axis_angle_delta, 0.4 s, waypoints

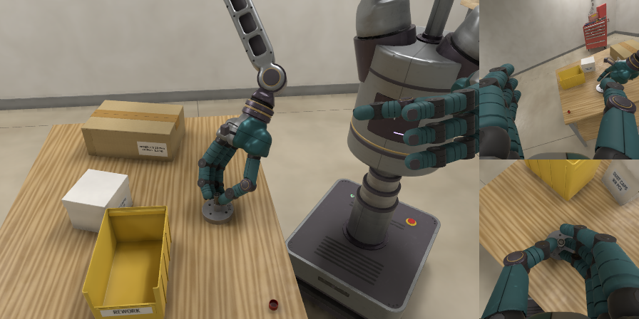R 693 -286 70, 62 -3 -78, -5 -100 0, 14, tips 0 -18 230, 37 14 232, 0 24 235, -37 14 232. L 673 90 439, 65 -74 -18, -74 -56 -36, 202, tips 0 120 232, 37 -117 234, 0 -117 234, -37 -117 234. Camera 1273 207 767, -64 -47 -60, -60 80 2

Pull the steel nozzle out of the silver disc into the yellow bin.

right position: 0.0 0.0 0.7; gripper: 0.0; thumb: 0.0 0.2 0.0; index: 0.0 0.2 0.1; middle: 0.0 -1.0 -0.3; ring: 0.0 0.2 0.1
left position: 0.0 0.0 0.0; rotation: -0.43 -0.89 0.12 0.1
